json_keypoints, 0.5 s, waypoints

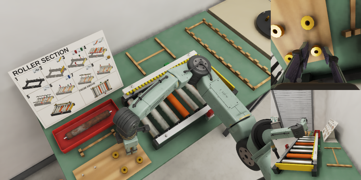R 535 339 880, 0 0 -100, 97 -25 1, 38. Base. Camera 236 486 1815, 46 -29 -84, -55 -84 -2
{"arm": {"points": [534.6, 339.7, 1000.3, 507.2, 346.8, 880.1, 563.2, 332.0, 880.5]}, "base": [0.0, 0.0, 0.000]}

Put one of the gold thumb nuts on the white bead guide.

{"arm": {"points": [534.8, 339.8, 999.1, 518.0, 344.2, 879.0, 552.8, 335.0, 879.2]}, "base": [0.0, -0.1, 0.000]}
